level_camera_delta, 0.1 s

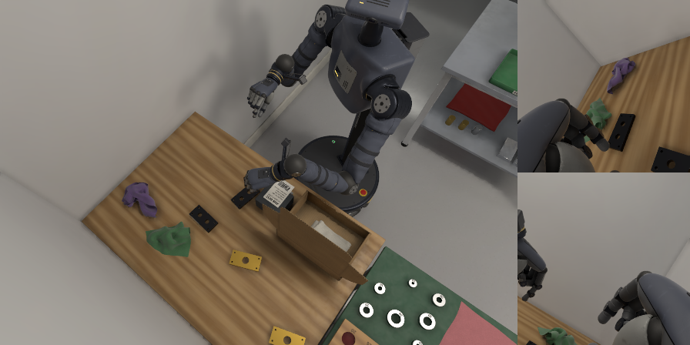R -55 1064 773, -37 70 -61, -44 -71 -55, 13, tips 15 27 124, 15 66 125, 7 44 74, -10 41 66, -21 39 59. L -73 1163 529, -21 98 0, 98 21 3, 13, tips 16 -27 124, 15 -67 125, 7 -44 74, -10 -41 66, -21 -39 59. Base. Camera 1386, -4 89 44, 100 5 0

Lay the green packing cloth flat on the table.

R500500500500500500499t500500500i500501500m500499499r500500500l500500500 L500500500500500500499t500500500i500499500m500500499r500500500l501500499 B500500484
